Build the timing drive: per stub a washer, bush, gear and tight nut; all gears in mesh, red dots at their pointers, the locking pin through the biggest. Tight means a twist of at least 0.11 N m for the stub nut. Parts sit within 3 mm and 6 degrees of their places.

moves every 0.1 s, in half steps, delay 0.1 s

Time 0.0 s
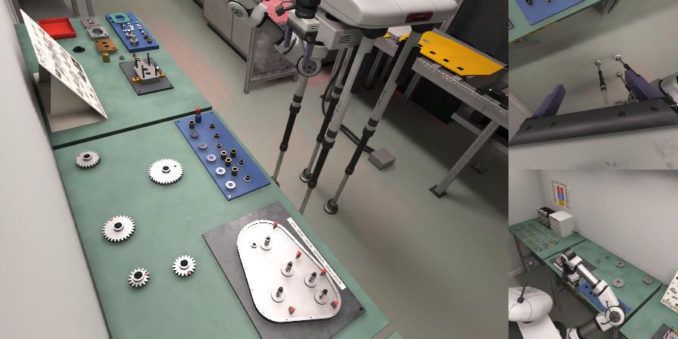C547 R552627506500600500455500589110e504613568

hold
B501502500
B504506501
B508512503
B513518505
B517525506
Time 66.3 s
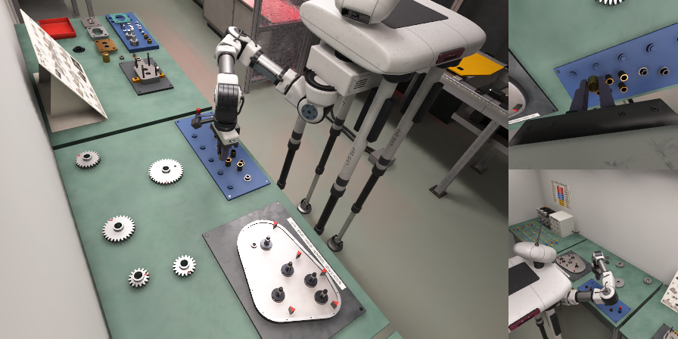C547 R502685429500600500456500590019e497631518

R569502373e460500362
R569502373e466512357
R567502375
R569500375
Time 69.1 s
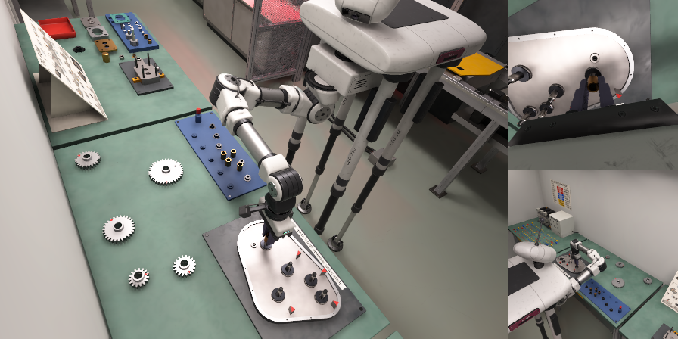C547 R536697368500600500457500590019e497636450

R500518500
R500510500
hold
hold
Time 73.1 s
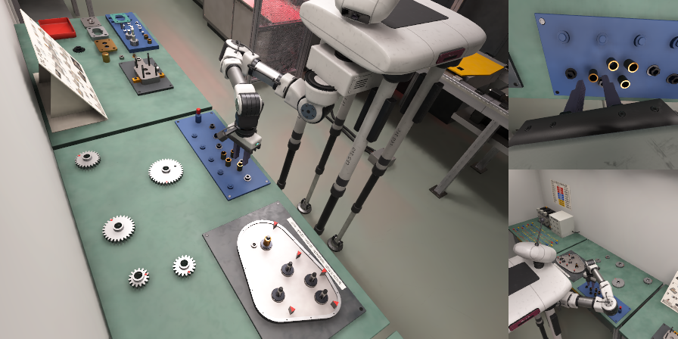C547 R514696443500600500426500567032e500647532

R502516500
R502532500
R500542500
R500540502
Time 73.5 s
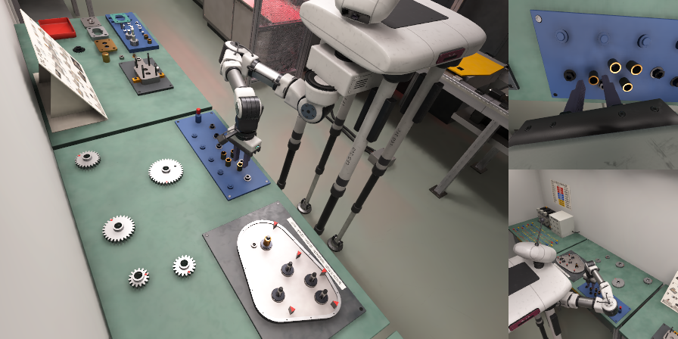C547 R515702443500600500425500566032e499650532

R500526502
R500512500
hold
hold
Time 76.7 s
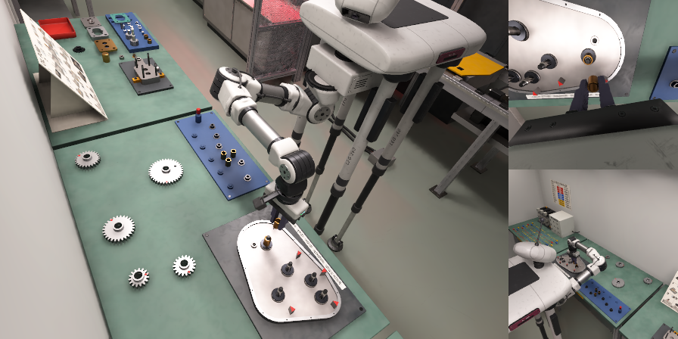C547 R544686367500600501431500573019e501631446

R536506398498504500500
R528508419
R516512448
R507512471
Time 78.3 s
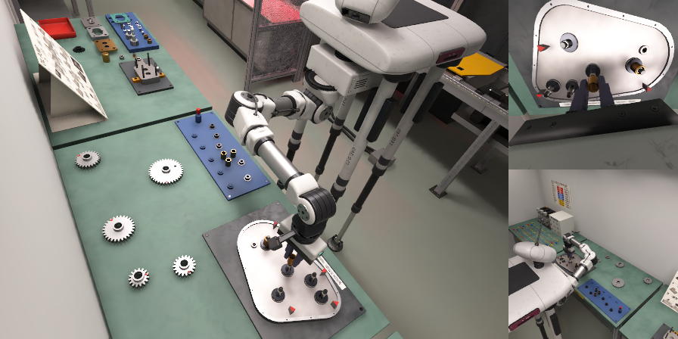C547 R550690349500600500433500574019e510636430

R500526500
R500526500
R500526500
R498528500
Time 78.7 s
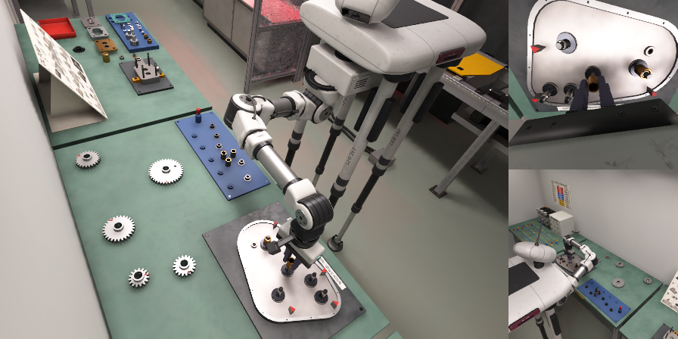C547 R550696349501600500433501574019e509638430

R498524500
R498518500
R498510500
R498504500
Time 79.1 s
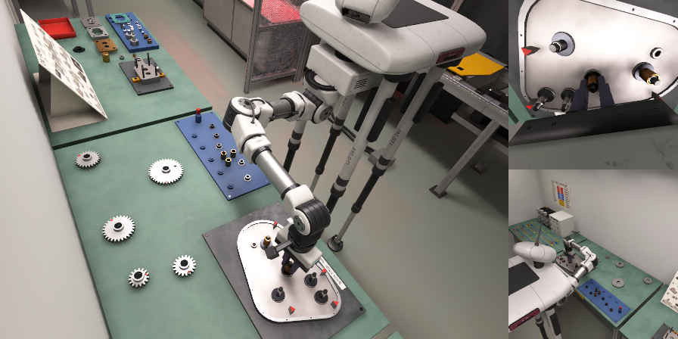C547 R550700349501600500433501574019e509640430

hold
hold
R500500500
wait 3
R500502500500500500510
R498502500500500500508
hold
hold
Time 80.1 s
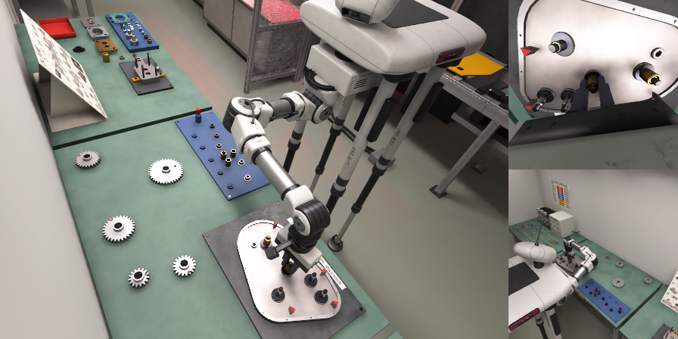C547 R550700349501600500433501574019e509640430

hold
hold
R502500500
hold
hold
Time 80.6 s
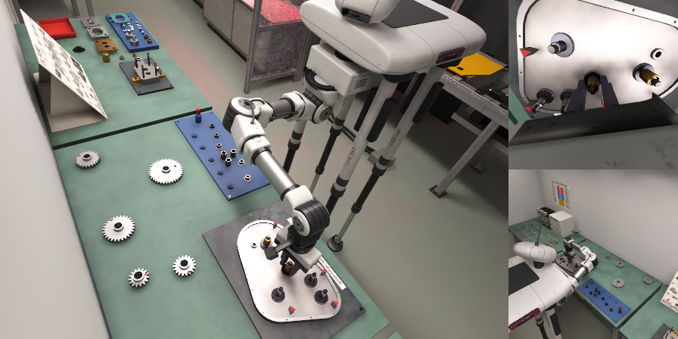C547 R550700349501600500433501574027e509640430

hold
R500486500
R500470500
R500448502
R497440508
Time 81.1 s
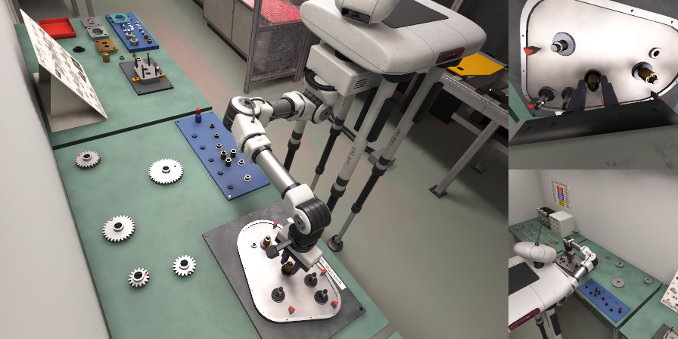C547 R550696349501600500433501574027e509638430

R489454529500502500500
R477478556
R465496591502504500500
R454498617
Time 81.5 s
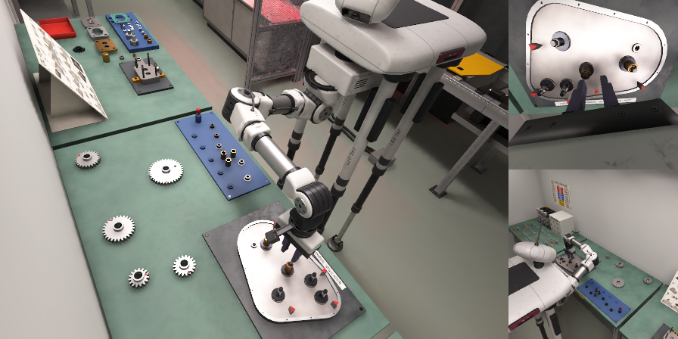C547 R547689357500600500433501575027e504633439

R450500633500504500500
R450500635500504498505
R450500635502504498500
R450500635502504498500
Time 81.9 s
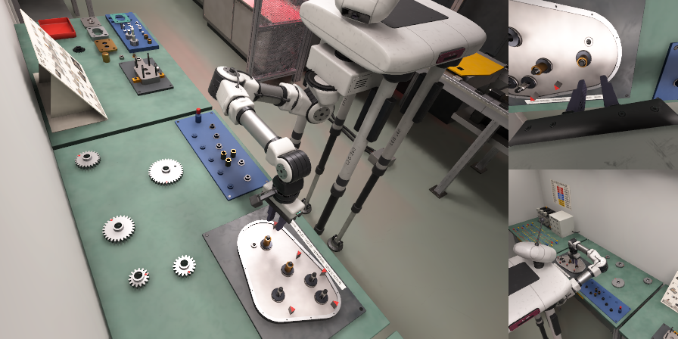C547 R537688383500600499436501577027e493632466

R448500637502504500500
R447500639502504500500
R450500637502504500500
R450500637502504498500
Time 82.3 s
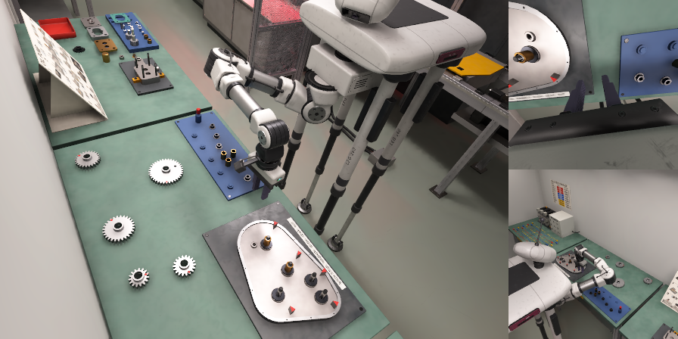C547 R527688410500600499438500578032e491634496

R448500637502504498500
R448500637502504500500
R450502633502504500500
R453504627502504500500
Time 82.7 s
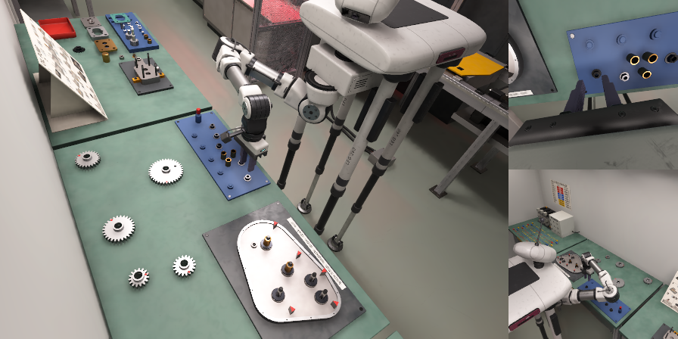C547 R517688436500600499440500580032e499641528

R459512608502504498500
R468522585
R479532556502502500500e540528555
R488536533e526518533
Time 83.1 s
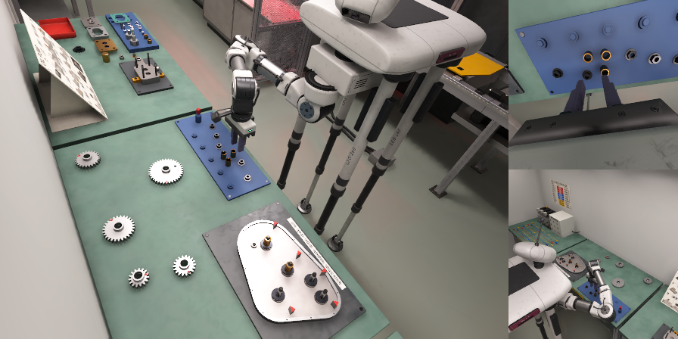C547 R509691456500600500442500581032e510649546

R494528515e511512511
R498516504
R500506500
hold
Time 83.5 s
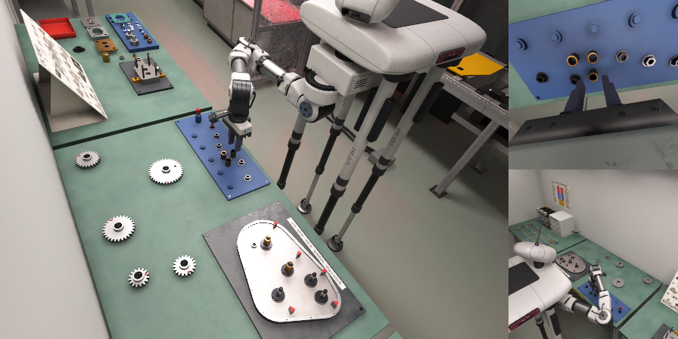C547 R508696459500600500442500582032e511651548

R500502500
hold
hold
hold
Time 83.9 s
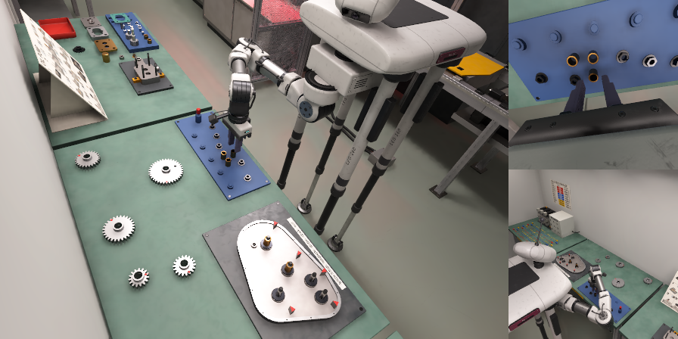C547 R508697459500600500442500582032e511651548

R498506500
R498514500
R500530502498498498500
R502542502
R500538500
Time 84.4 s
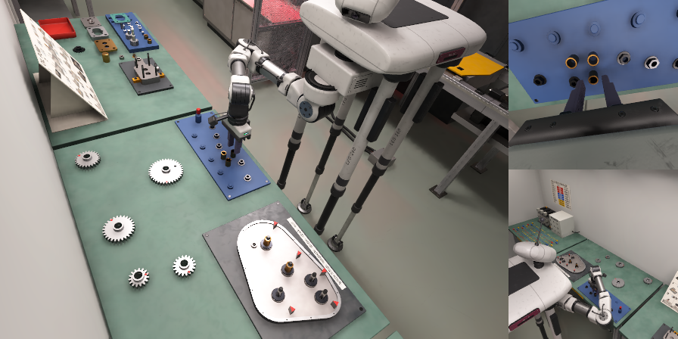C547 R508701459500600500442501581032e512655549

R500526500
hold
R500504500
hold
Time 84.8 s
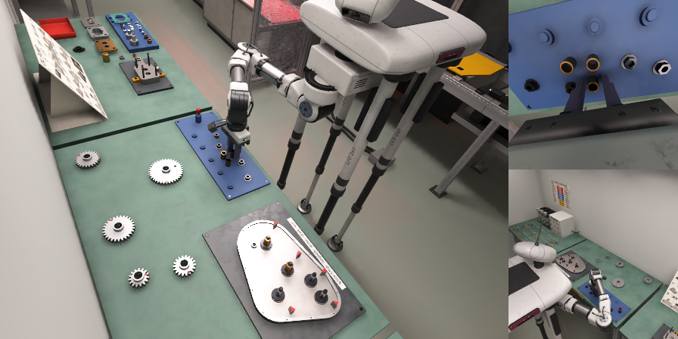C547 R508705459501600499441501581032e512656549

R500500500500500500468
hold
hold
hold
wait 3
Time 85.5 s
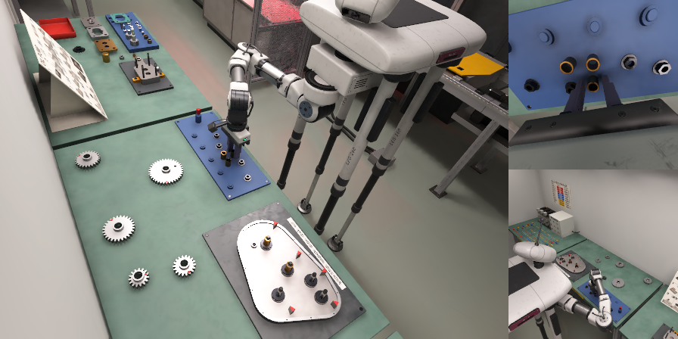C547 R508705459501600499441501581025e512656549

hold
hold
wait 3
R500488498
R501470492
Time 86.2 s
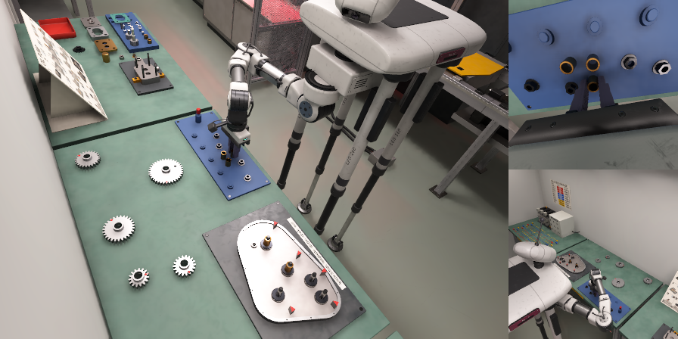C547 R508705459501600499441501581019e512656549

R508438469
R515414439
R526416402
R533434377500502500500
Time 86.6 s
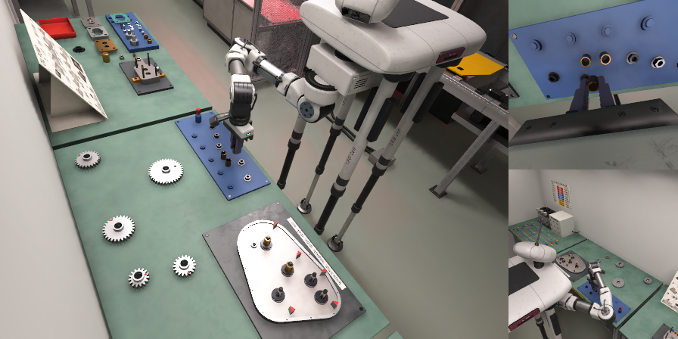C547 R511690448500600500442500581019e503646537

R536464361e435436349
R537486359e450448347
R539500360500500502500
R539500360
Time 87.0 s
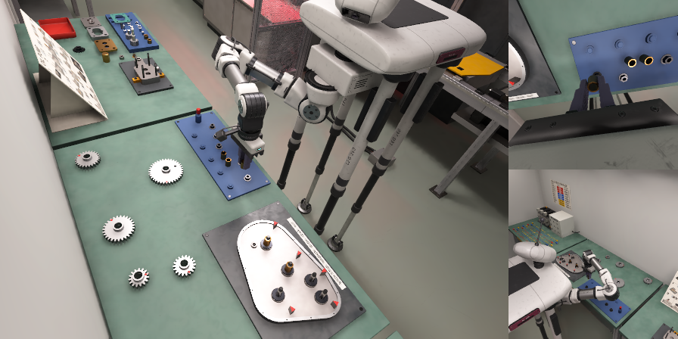C547 R518686421501600501442500582019e492635507

R537500357
R537502357
R537502359
R537502359
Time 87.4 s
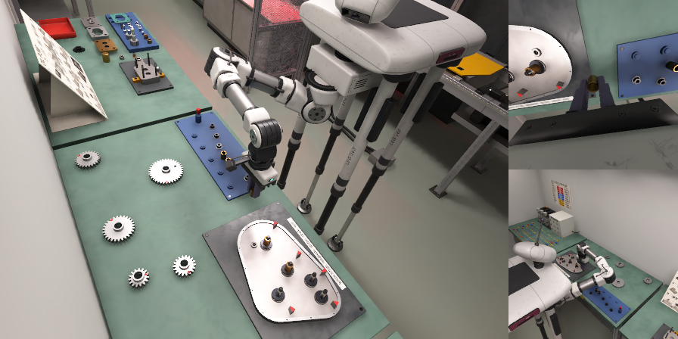C547 R525685396500600501442499582019e491632483

R537502359498502502500
R537502359
R536502361
R534502361
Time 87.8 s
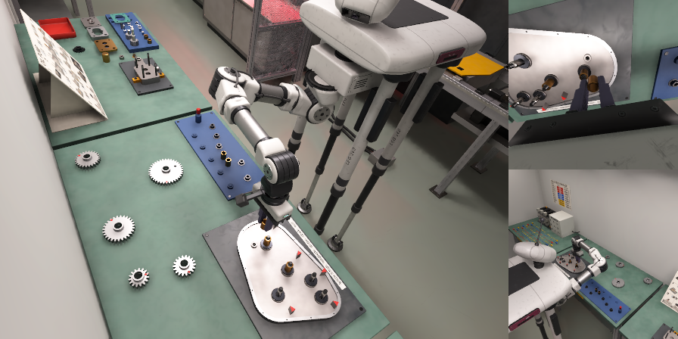C547 R534685365500600501443499582019e500632448

R534502363
R533504371
R527506390
R520510412
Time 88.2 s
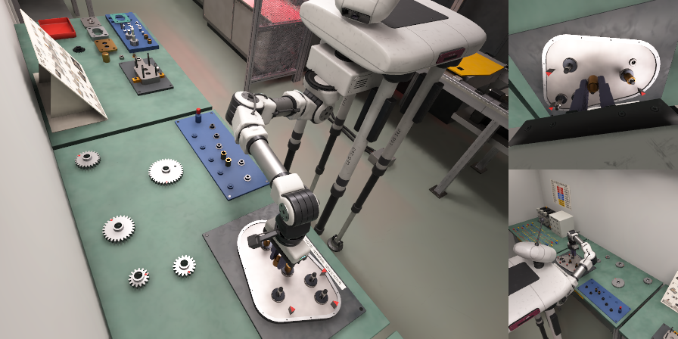C547 R541685340501600501443500582019e514636425

R511512443
R506514466
R498510486
R498506496
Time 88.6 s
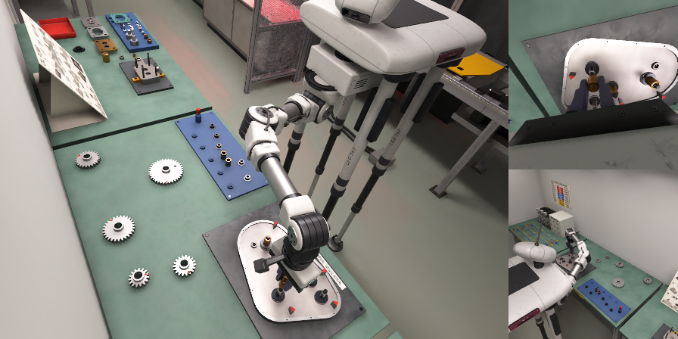C547 R543688331500600500443500582019e521638418

hold
hold
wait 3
R500504500
R500508500498500498500
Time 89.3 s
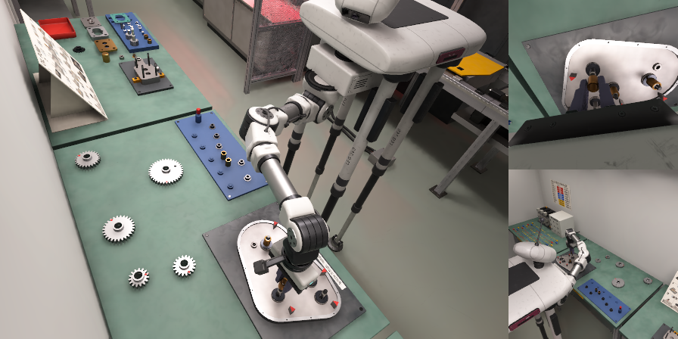C547 R543688331500600500443500582019e521638418

R498516500
R498522500
R500528500
R502528500
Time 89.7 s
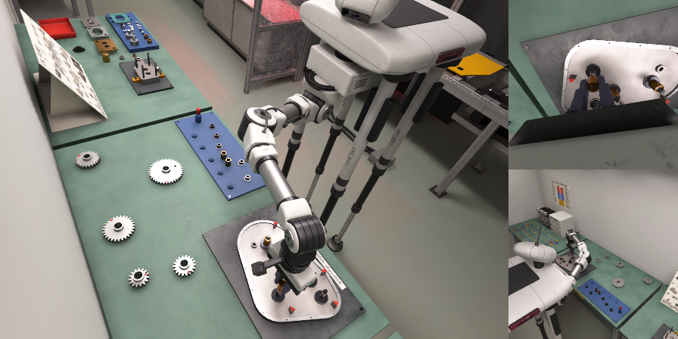C547 R543691331501600499443501582019e519640419

R500526500
R500526500
R500528500
R500526500
